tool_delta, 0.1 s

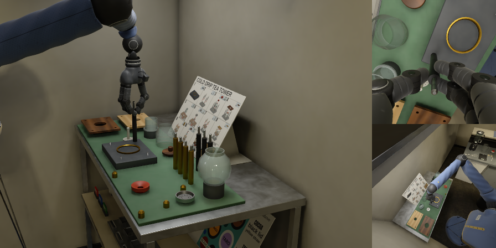R -205 467 1634, -1 100 0, -73 -1 -68, 5, tips 0 -18 177, 15 9 178, -15 10 178. Base. Camera 643, 0 31 95, 100 -1 0

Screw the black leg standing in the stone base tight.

R500500499500500522495t500506498i500496499m500496498
